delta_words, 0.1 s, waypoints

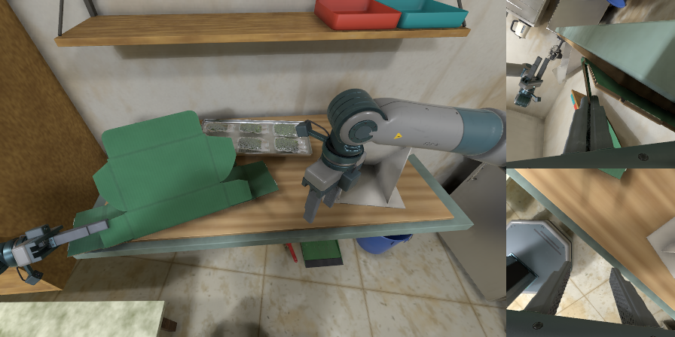R 160 458 305, 0 100 0, 79 0 61, 61. L -410 550 315, 92 0 39, -31 63 71, 2. Base. Head 0 46. Camera 1436, 0 72 69, 100 0 0

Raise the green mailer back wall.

R away 1 tipaway 0 L right 6 up 8 near 15 tipaway 14 tipleft 6 close 1 B500500500 E500496
